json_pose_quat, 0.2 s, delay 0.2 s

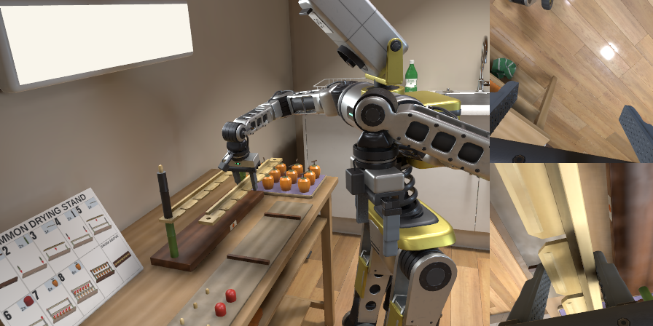R 375 -311 963, -14 -22 -97, 86 -51 -1, 46. L 220 400 1131, 0 0 -100, 0 100 0, 110. Base. Camera 477 1035 1489, -7 -95 -31, -99 10 -9
{"right": {"position": [0.375, -0.311, 0.963], "rotation": [0.063, 0.860, 0.493, -0.114], "gripper": 0.046}, "left": {"position": [0.220, 0.400, 1.131], "rotation": [0.000, 0.000, -1.000, 0.000], "gripper": 0.110}, "base": [0.000, 0.000, 0.000]}

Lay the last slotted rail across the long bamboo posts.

{"right": {"position": [0.415, -0.342, 1.048], "rotation": [0.064, 0.861, 0.492, -0.114], "gripper": 0.036}}
